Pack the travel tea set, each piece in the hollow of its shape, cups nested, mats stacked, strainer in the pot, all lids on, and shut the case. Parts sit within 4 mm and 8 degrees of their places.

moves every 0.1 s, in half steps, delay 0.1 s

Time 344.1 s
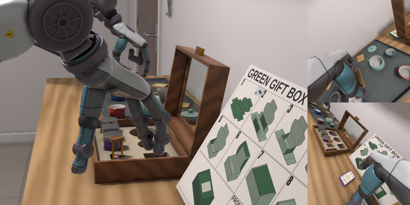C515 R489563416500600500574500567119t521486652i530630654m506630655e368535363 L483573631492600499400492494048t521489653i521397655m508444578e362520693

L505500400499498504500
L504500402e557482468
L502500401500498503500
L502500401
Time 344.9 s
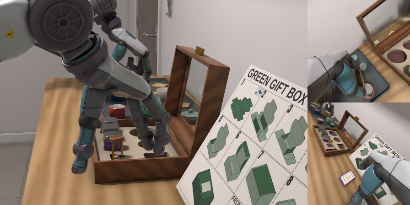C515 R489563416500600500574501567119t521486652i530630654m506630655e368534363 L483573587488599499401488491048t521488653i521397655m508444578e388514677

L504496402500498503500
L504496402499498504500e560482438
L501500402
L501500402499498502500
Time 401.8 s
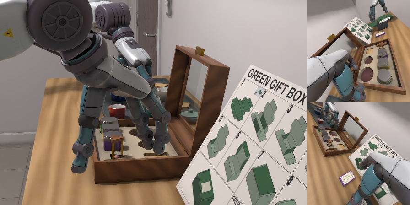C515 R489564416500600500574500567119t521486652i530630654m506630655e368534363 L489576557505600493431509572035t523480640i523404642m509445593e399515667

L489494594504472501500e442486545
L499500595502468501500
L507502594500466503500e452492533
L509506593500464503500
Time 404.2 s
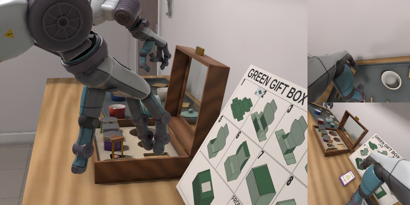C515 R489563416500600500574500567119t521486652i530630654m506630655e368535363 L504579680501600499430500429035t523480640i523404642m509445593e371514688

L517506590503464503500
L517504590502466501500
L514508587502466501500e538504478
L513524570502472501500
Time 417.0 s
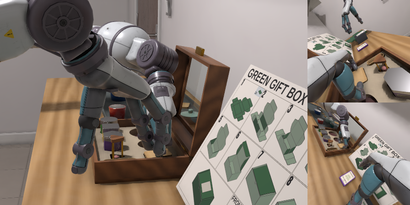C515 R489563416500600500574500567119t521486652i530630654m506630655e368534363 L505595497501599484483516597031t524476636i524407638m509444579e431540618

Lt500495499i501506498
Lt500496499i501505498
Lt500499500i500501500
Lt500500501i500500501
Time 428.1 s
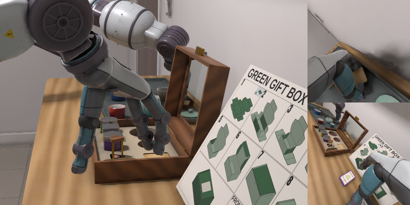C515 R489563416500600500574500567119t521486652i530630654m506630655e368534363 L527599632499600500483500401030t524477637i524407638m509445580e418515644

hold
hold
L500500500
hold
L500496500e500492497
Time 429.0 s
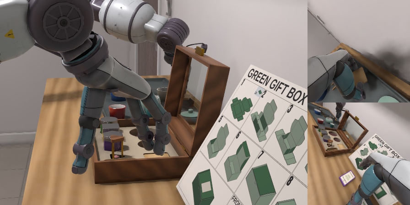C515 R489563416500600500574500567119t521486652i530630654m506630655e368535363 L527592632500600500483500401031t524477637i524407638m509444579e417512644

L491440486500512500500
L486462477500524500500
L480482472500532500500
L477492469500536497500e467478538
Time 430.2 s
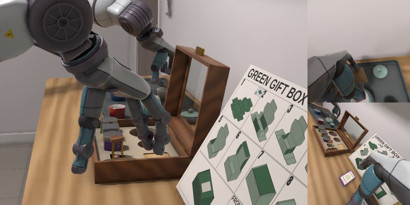C515 R489563416500600500574500567119t521486652i530630654m506630655e368534363 L514579613503600500426502433031t524477637i524407638m509444579e401500661

L475498468498536499500
L474498466498536499500
L477496466500534497500
L475498468498534499500e477502520
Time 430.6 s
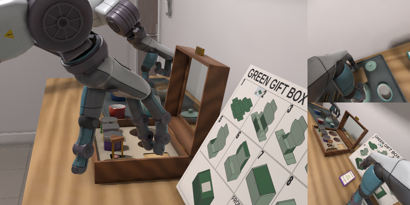C515 R489563416500600500574500567119t521486652i530630654m506630655e368535363 L508579606504600500410504456031t524477637i524407638m509444579e395500666

L475498468498536499500
L477498466498536499500
L477496466498536499500
L475500468498536499500e483502517
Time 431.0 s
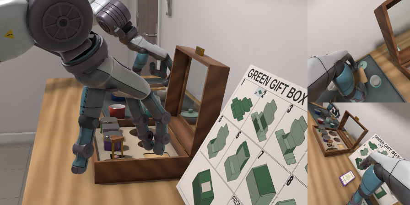C515 R489563416500600500574500567119t521486652i530630654m506630655e368535363 L503578598505600499402505481031t524477637i524407638m509444579e390501671

L474500466498536499500
L477498466498534499500
L477500466500534500500
L478498467498536499500
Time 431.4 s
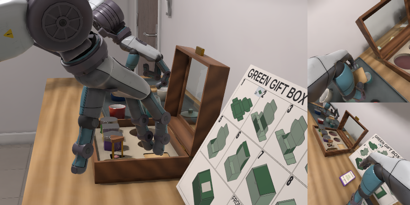C515 R489563416500600500574500567119t521486652i530630654m506630655e368534363 L497578591506600498401506508031t524477637i524407638m509444579e387502674

L475498468498536499500e488502508
L475498468498536499500
L477496466500536500500
L478496467500534500500
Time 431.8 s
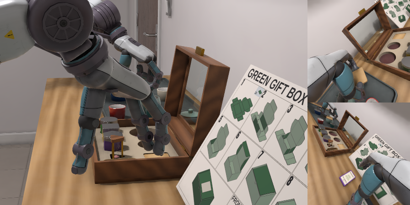C515 R489563416500600500574500567119t521486652i530630654m506630655e368535363 L492577583507600497407508535031t524477637i524407638m509444579e385503676

L478500467498534499500e500506503
L479500463498536499500
L487500454497534500500
L495502442499532502500
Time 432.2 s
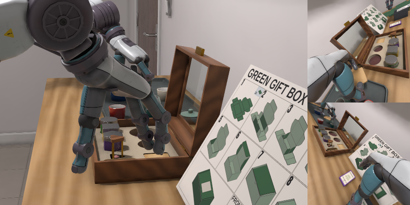C515 R489563416500600500574500567119t521486652i530630654m506630655e368534363 L487577575507600495419509558031t524477637i524407638m509444579e385504676

L508502427497528500500e546510466
L517502414497526500500
L524502406497526500500
L525502405496524499500e565522445
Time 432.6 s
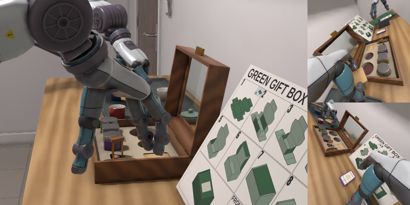C515 R489563416500600500574501567119t521486652i530630654m506630655e368535363 L489577559506600493433509574031t524477637i524407638m509444579e394507669

L525504405496524499500
L524502404496524499500e563528438
L524504404496524499500
L525504405496526499500e558532431
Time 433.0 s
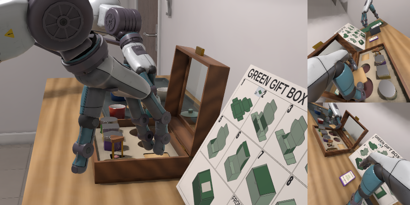C515 R489563416500600500574501567119t521486652i530630654m506630655e368535363 L494578538504599489448511585031t524477637i524407638m509444579e408512656

L522506405496526499500
L524504404497524497500
L524506404497524497500e550540419
L522506405496524499500
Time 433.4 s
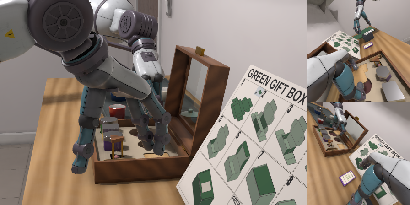C515 R489563416500600500574501567119t521486652i530630654m506630655e368535363 L499579516502599487466513593031t524477637i524407638m509444579e421520640

L521514412496522499500e541540417
L519528426497520497500
L517542454
L513554479e510534474
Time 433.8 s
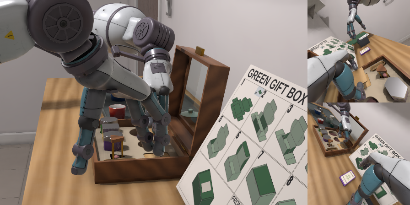C515 R489564416500600500574501567119t521486652i530630654m506630655e368535363 L504583499501599484481516597031t524477637i524407638m509444579e430529622

L507552495500500500500
L503538500
L498524499
hold
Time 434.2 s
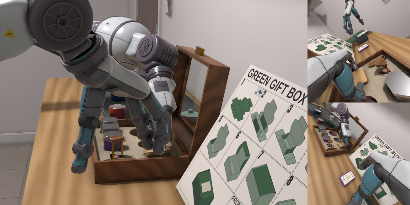C515 R489563417500600500574500567119t521486652i530630654m506630655e368534363 L505593497500599484481516597031t524477637i524407638m509444579e431536618

hold
hold
L502500501
L502504501498502499500
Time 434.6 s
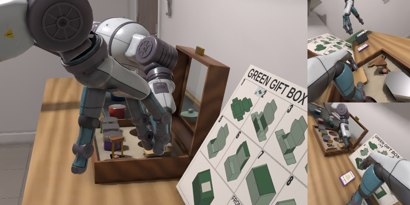C515 R489563416500600500574500567119t521486652i530630654m506630655e368534363 L505593497501599484481516597031t524477637i524407638m509444579e431537618

L500506500
L500506500
L500504500
L500506500
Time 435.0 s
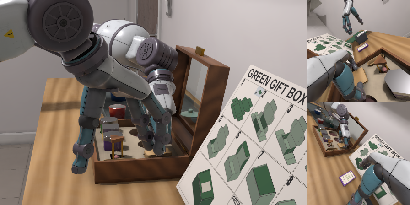C515 R489563416500600500574500567119t521486652i530630654m506630655e368534363 L505594497501599483482516597031t524477637i524407638m509444579e431538618

hold
L500504500
hold
hold
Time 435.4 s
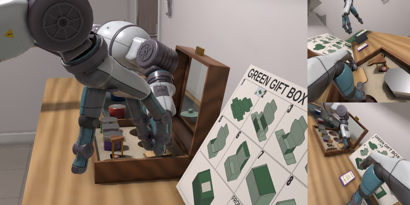C515 R489563416500600500574500567119t521486652i530630654m506630655e368534363 L505595497501599483482516597031t524477637i524407638m509444579e431539618

hold
L498500499
L498502499
Lt500494498i500505499
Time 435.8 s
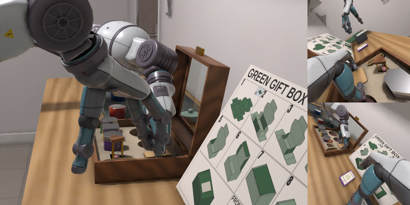C515 R489563416500600500574500567119t521486652i530630654m506630655e368534363 L505595497501599483482516597031t524477637i524407638m509444579e431539618

Lt500495499i500504499
Lt500499500i500501500
Lt500501501i500500501
Lt500501502i500499502
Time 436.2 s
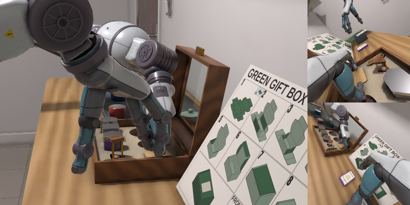C515 R489563416500600500574500567119t521486652i530630654m506630655e368534363 L505595497501599483482516597031t524477637i524407638m509444579e431539618

Lt499501502i500499502
Lt499501502i500498503
Lt499502503
L502500501t498503503i499499501e501490498
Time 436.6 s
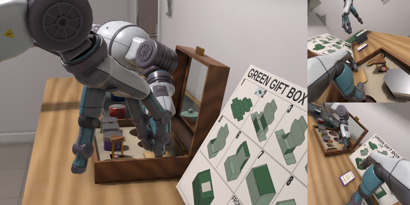C515 R489563416500600500574500567119t521486652i530630654m506630655e368534363 L505595497501599484482516597032t523477639i524405641m509444579e431539618

L502500501
L500498500
L500498500t499504501
Lt499504501
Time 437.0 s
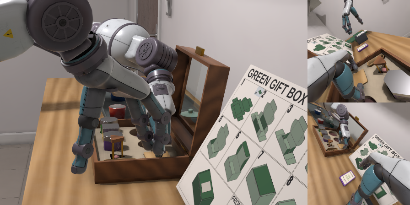C515 R489563416500600500574500567119t521486652i530630654m506630655e368534363 L505594497501599484482516597034t521478641i523405642m509444579e431537618

L502500501t500503501
Lt501502501
hold
L500500500
L500492500t501502500
L499480502
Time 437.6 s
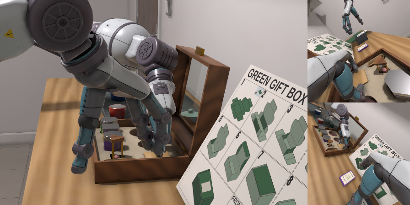C515 R489563416500600500574500567119t521486652i530630654m506630655e368534363 L505594497501599484482516597035t522480642i523405642m509444579e431537618

L499464502t501500499m500501504
L497454503i500499500m500502508
L493452508504496501500t500499499m500502509
L489458512507490501500m500501508e494446513
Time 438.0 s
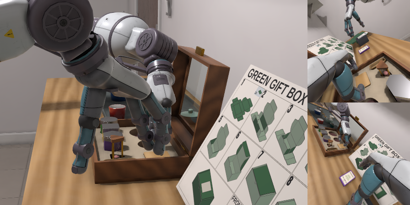C515 R489563416500600500574500567119t521486652i530630654m506630655e368534363 L505587497501599483482516597036t523481641i523405642m509445583e431534619

L488462516508488499500m500500506
L487470518508490499500
L488478514507492501500
L492486509504494501500
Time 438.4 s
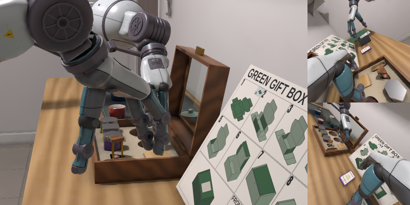C515 R489563416500600500574500567119t521486652i530630654m506630655e368534363 L502579501502599489475511596035t523480641i523404642m509446592e429523622

L496492505m500500501
hold
hold
hold
Lt501503503i500495505m500500505
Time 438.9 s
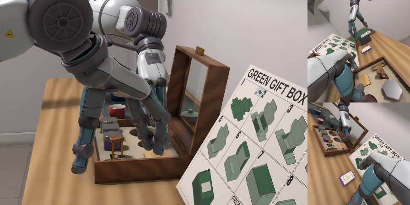C515 R489563416500600500574500567119t521486652i530630654m506630655e368534363 L501577502502600491472509596035t523480641i523404642m509446593e428519623

Lt503513509i501485511m499496524
Lt500523512i503474512m497471550
Lt496526508i505474506m497434553
Lt498518502i506485500m499438533
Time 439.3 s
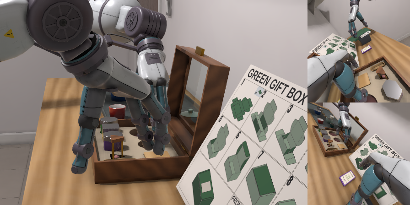C515 R489563416500600500574500567119t521486652i530630654m506630655e368534363 L501577502502600491472509596073t524499652i525380655m506431634e428520623

Lt500510499i504495499m500459509
Lt500505499m500480500
Lm500489500
hold
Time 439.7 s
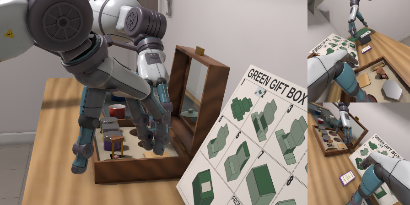C515 R489563416500600500574500567119t521486652i530630654m506630655e368534363 L501577502502600491472509596119t522513652i530371654m506373655e428520623

L499498507500498500500t500498501i500501501m501500500
Re500502500 L496498526502494501500m500501500e490486520
L492498549502490501500t500495502i500502501m500502500
L485496575502486501500i500503501m500505500e469476563
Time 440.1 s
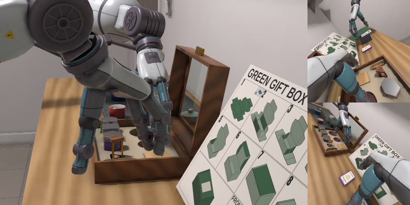C515 R489564416500600500574500567119t521486652i530630654m506630655e368534363 L500577506502600492469508595119t522512652i530372654m506371655e427518625

L480496592502482501500t500494501i500507501m500502500
L481494598502482501500t499500500i500501500e453470578
L481498598503482503500t500498500i500501500m500502500
L482496596503480503500t500498500i500503500m500505500
